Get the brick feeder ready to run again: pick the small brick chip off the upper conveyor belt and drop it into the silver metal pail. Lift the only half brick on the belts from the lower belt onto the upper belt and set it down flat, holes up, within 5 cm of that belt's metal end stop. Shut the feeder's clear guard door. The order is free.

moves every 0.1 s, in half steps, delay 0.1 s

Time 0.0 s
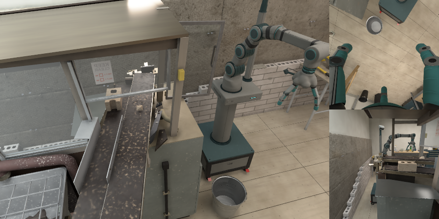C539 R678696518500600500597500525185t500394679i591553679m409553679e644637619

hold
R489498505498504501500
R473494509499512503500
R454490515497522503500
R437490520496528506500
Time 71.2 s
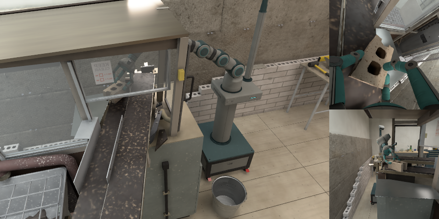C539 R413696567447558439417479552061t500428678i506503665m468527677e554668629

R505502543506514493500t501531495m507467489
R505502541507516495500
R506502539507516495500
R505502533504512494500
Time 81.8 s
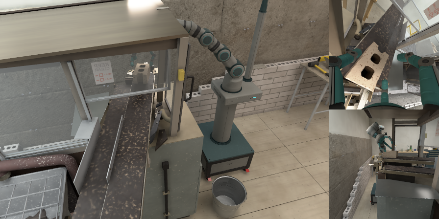C539 R450667588485558420403475500117t500421679i549528678m440536679e562654646

R491466571497514503500t500508500i505503500
R497472569497514503500m501499500
R497482560497512503500
R498484546499510503500
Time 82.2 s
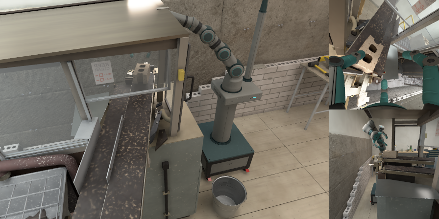C539 R448659603476555420404473510117t500431679i558534678m440535679e566650652

R498492525
hold
hold
hold
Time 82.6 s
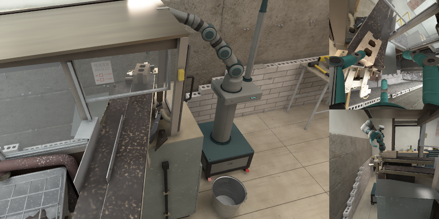C539 R447657609472555421405472514116t500432679i558534678m441534679e568648654

hold
hold
hold
R499500498
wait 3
R515496520499502503500t500488500i511506500m490505500
R534490538499506503500t500481500i521512500m480511500
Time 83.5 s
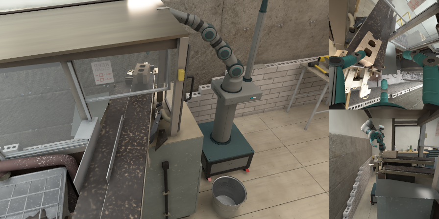C539 R447657609472555421405471514117t500432679i559534678m441534679e568648654

R550480555500510504500t500467500i530517500m471517500
R556482565502512504500t500473500i524514500m476514500
R562480574502512504500m486508499
R563480571502512504500t500496500i504502500
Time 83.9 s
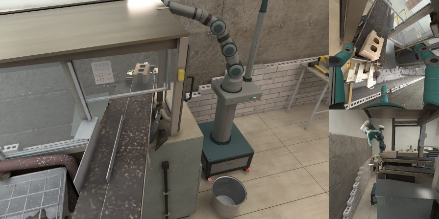C539 R458653622464553423408468522185t500397679i590552679m410552679e583638657

R561480567502512504500t500499500
R555482563501510502500
R544486553501508502500
R534488540501506502500
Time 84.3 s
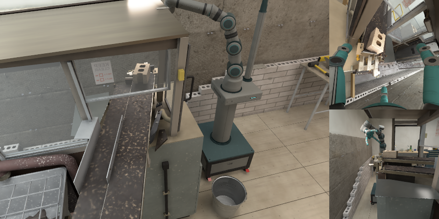C539 R471649636456551427411465530185t500394679i592553679m408553679e600632658

R518494521
R505498507
hold
hold
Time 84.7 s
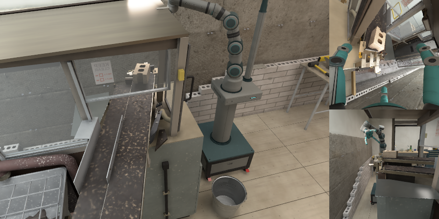C539 R474648640454551428412465531185t500394679i592553679m408553679e605630658

hold
hold
hold
hold
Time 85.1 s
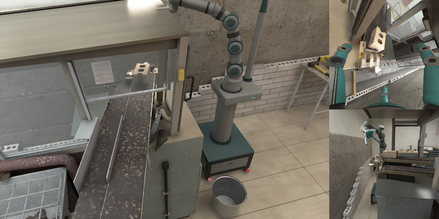C539 R474648640454551428412465531185t500394679i592553679m408553679e605630658

hold
hold
hold
hold
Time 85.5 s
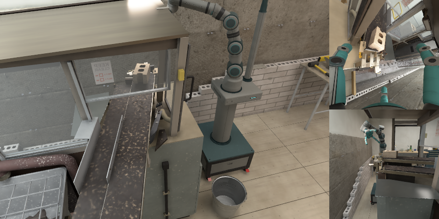C539 R474648640454551428412465531185t500394679i592553679m408553679e605630658

done
